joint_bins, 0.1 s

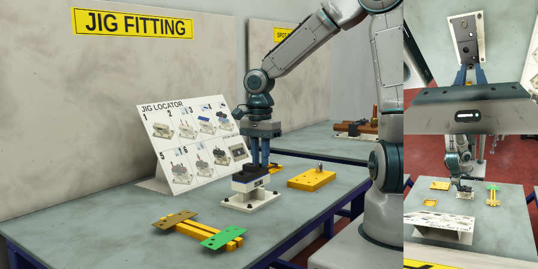R joints -123 -9 -115 125 -10 52 105, 417 19 106, -1 0 -100, 100 -4 -1, 21. Torso joints 396. Camera -159 858 376, 68 -71 -18, -73 -69 -4

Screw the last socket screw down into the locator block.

136 124 139 128 122 129 92 48 128
